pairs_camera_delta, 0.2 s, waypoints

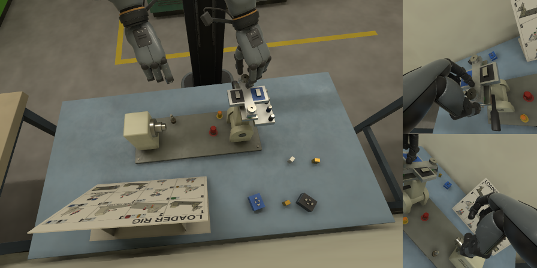R -108 -166 551, 5 40 92, 35 85 -39, 17, tips 17 23 107, 26 69 109, 6 44 75, -13 40 66. L 131 -169 581, 5 40 92, -51 -78 36, 21, tips 17 -20 123, 26 -72 125, 6 -44 75, -13 -40 66. Base. Camera 752, -5 -39 -92

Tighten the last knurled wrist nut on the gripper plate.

R: position x=+0 y=+0 z=+0 rotation rx=+0.1 ry=+0.0 rz=+0.2 grip=-1 thumb thumb_x=+0 thumb_y=+0 thumb_z=+0 index index_x=+0 index_y=+0 index_z=+0 middle middle_x=+0 middle_y=+0 middle_z=-1 ring ring_x=+0 ring_y=+0 ring_z=+0 | L: position x=+0 y=+0 z=+0 rotation rx=+0.1 ry=+0.2 rz=+0.1 grip=-3 thumb thumb_x=+0 thumb_y=-3 thumb_z=+0 index index_x=+0 index_y=+4 index_z=+0 middle middle_x=+0 middle_y=+0 middle_z=+0 ring ring_x=+0 ring_y=+0 ring_z=+0 | base forward=+0 left=+0 turn_left=+0.0
